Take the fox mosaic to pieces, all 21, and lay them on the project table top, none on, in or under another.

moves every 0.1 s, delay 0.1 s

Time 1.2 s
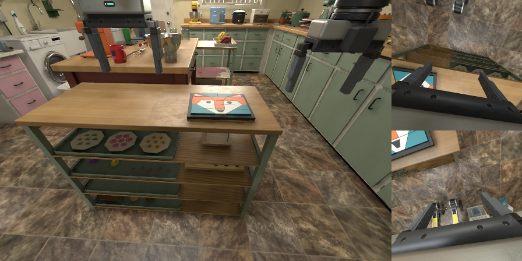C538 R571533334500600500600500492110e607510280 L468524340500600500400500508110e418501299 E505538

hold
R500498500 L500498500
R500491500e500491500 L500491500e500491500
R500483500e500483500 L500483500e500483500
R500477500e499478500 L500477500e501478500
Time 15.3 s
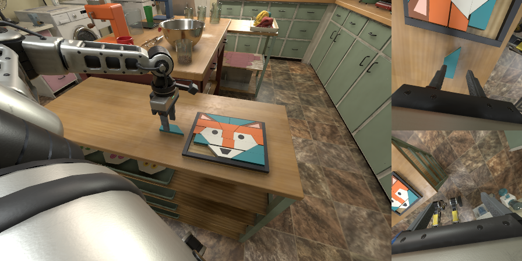C546 R618531280500600500578500437110e617507215 L485593348499600498475498403047e419523330 E539546

L546501466498499500500
L546502466498499500500e546488521
L545502466498500500500e549489518
L545501467498500500500e550492515
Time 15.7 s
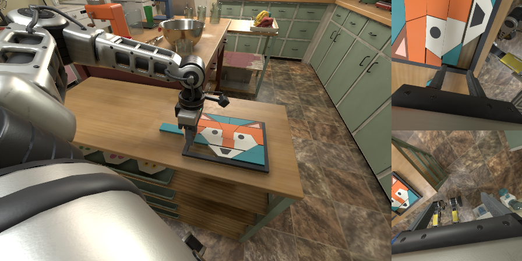C546 R618530280500600500578500437110e617507215 L505593333498600496476496403047e439518339 E539546

L543501468e550496511
L537501474499500500500e545496506
L529500481498500499500
L517500489499500499500
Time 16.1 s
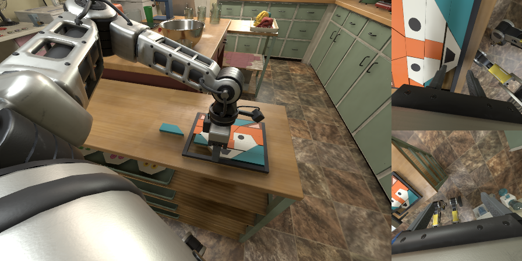C546 R618531280500600500578500437110e617507215 L520594321498600494476494403047e455517342 E539546

L507501495
L502502498
hold
hold
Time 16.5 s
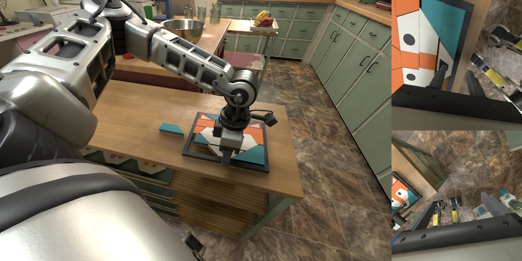C546 R618530280500600500578500437110e617507215 L525594318498600494476493403047e461517343 E539546

hold
L500507500
L499512501
L491510503
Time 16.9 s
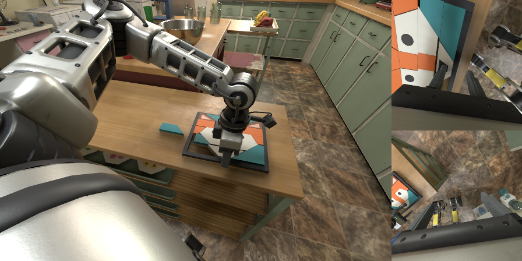C546 R618530280500600500578500437110e617507215 L525596318498600493476493403047e461517343 E539546

L482504505
L477504506
L476504506
L475504506
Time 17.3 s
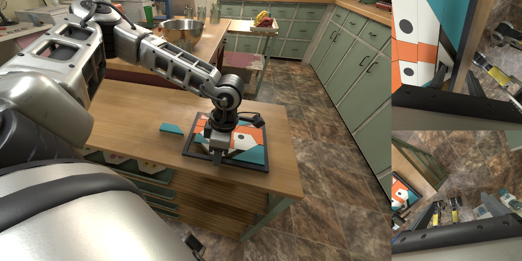C546 R618530280500600500578500437110e617507215 L518597320499600494476494403047e455519343 E539546

L476503506
L484498503
L496492500
L516491499503500500500e519490502
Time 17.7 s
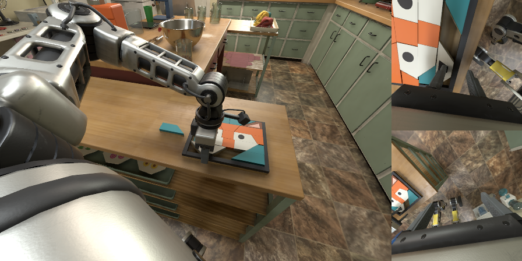C546 R618530280500600500578500437110e617507215 L511596322499600494476494403047e445519341 E539546

L534495499506501499500
L545498497505501499500
L549500494
L550500493
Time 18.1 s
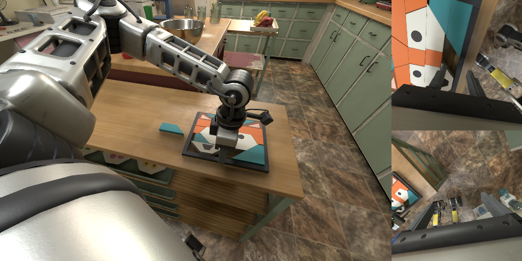C546 R618530280500600500578500437110e617507215 L529594320500600500475500403047e464516342 E539546

L550499493
L551499493
L549500492
L540500494
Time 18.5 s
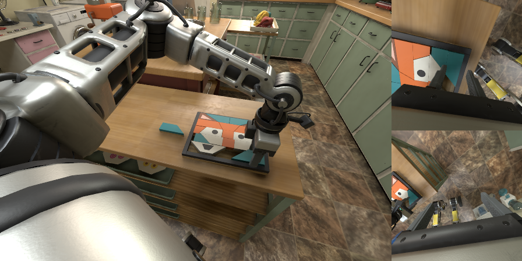C546 R618530280500600500578500437110e617507215 L548594318499600500475500403047e480517340 E539546

L529499497
L516499499
L507500500
hold
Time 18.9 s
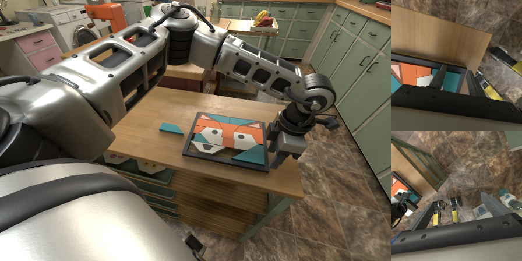C546 R618530280500600500578500437110e617507215 L559594316500600500475500403047e493519336 E539546

hold
L500500500
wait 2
L500503501e502498499
L500507502
L501511502
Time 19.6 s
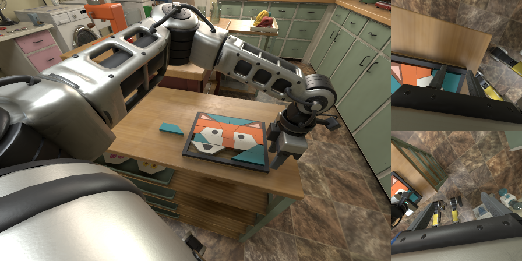C546 R618530280500600500578500437110e617507215 L559594316500600500475500403047e493519336 E539546

L500512501
L497508501
L495503502
L494500502
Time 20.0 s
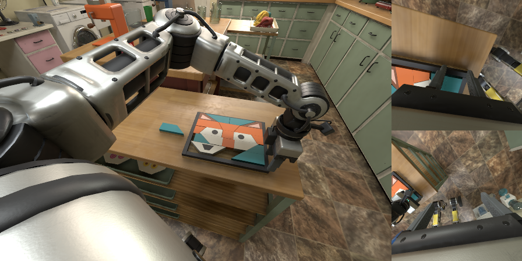C546 R618530280500600500578500437110e617507215 L559599317500600500475500403047e492521336 E539546

L493499502
L493499502
L494500501
L496500501
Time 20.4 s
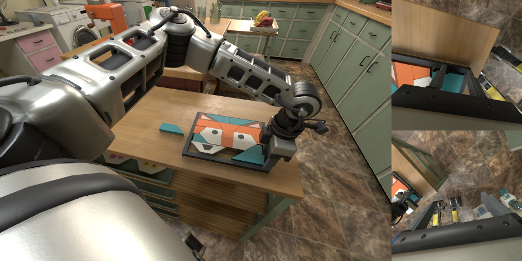C546 R618530280500600500578500437110e617507215 L556598318500600500475500403047e490521337 E539546

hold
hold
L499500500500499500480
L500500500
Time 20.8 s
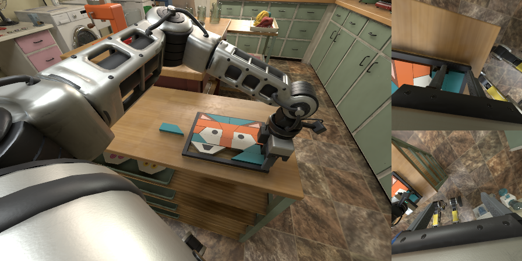C546 R618530280500600500578500437110e617507215 L555598318500600500475500403047e489520337 E539546

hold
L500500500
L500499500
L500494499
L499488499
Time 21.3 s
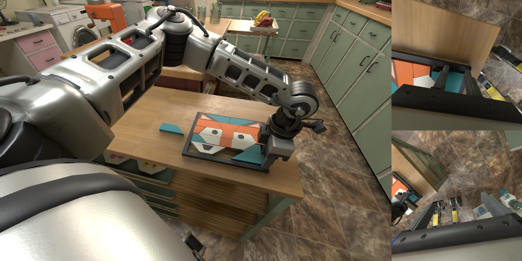C546 R618530280500600500578500437110e617507215 L555598318500600500475500403036e489520337 E539546

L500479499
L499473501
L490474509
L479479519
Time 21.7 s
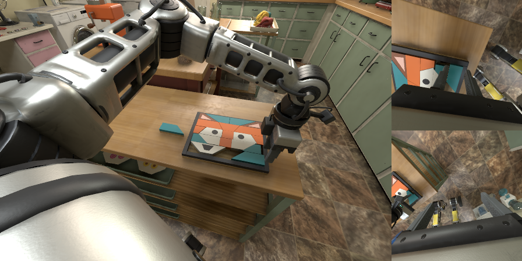C546 R618530280500600500578500437110e617507215 L555589318500600500476500403030e488516338 E539546

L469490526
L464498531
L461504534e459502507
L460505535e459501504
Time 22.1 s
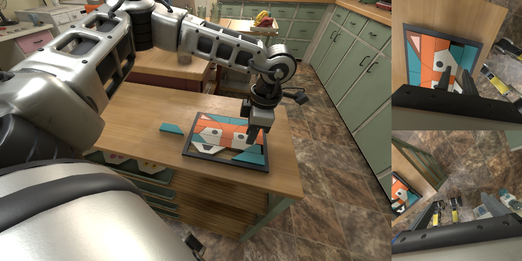C546 R618530280500600500578500437110e617507215 L539585332500600500476500403027e469514342 E539546

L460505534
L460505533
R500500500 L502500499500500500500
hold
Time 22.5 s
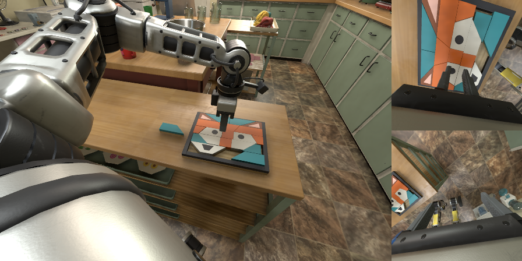C546 R618530280500600500578500437110e617507215 L525587344501600500476500403027e455516342 E539546

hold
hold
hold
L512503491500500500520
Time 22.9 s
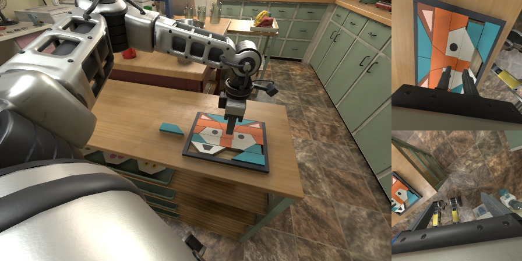C546 R618530280500600500578500437110e618507215 L530586339501600500476500403027e460515342 E539546

L523506482
L532509475e538499497
L538510471
L541509468
